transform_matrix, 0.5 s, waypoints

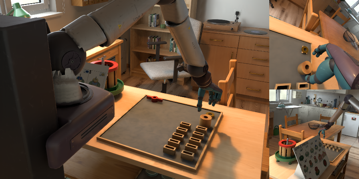R 643 -259 108, 0 0 -100, 91 -41 0, 70, tips 15 4 124, 23 89 126, 6 89 125, -10 40 66, -21 39 59. Base. Camera -424 -427 651, 82 39 -41, 43 -90 1
matrix: 0.409 0.912 0.002 0.643 0.912 -0.409 0.002 -0.259 0.003 0.001 -1.000 0.108; gripper: 0.070; thumb: 0.015 0.004 0.124; index: 0.023 0.089 0.126; middle: 0.006 0.089 0.125; ring: -0.010 0.040 0.066; little: -0.021 0.039 0.059
base: 0.000 0.000 0.000

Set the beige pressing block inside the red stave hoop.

matrix: 0.434 0.901 0.003 0.642 0.901 -0.434 -0.001 -0.267 0.000 0.003 -1.000 0.051; middle: 0.006 0.090 0.125
